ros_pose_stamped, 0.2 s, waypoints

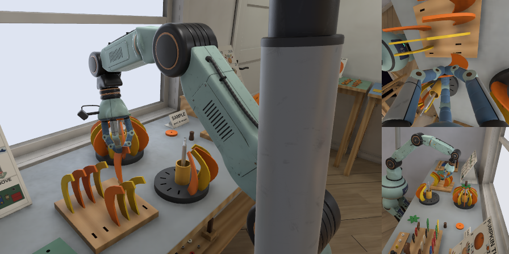R 496 -62 161, -36 12 -93, 66 -67 -34, 1, tips 0 -8 145, 6 2 145, -10 6 146. Base. Camera -90 413 564, 53 -75 -40, -80 -60 8
pose: {position: {x: 0.4964, y: -0.0620, z: 0.1607}, orientation: {x: -0.903, y: -0.385, z: 0.143, w: 0.129}}
gripper: {position: 0.0011}
thumb: {thumb_x: 0.0000, thumb_y: -0.0081, thumb_z: 0.1453}
index: {index_x: 0.0056, index_y: 0.0017, index_z: 0.1450}
middle: {middle_x: -0.0102, middle_y: 0.0058, middle_z: 0.1461}
base: {forward: 0.0000, left: 0.0000, turn_left: 0.000}

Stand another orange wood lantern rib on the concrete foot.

pose: {position: {x: 0.4791, y: -0.1143, z: 0.1672}, orientation: {x: -0.944, y: -0.279, z: 0.111, w: 0.134}}
gripper: {position: 0.0000}
thumb: {thumb_x: 0.0000, thumb_y: 0.0037, thumb_z: 0.1385}
index: {index_x: -0.0098, index_y: -0.0058, index_z: 0.1342}
middle: {middle_x: 0.0068, middle_y: -0.0039, middle_z: 0.1352}
base: {forward: 0.0000, left: -0.0001, turn_left: 0.000}
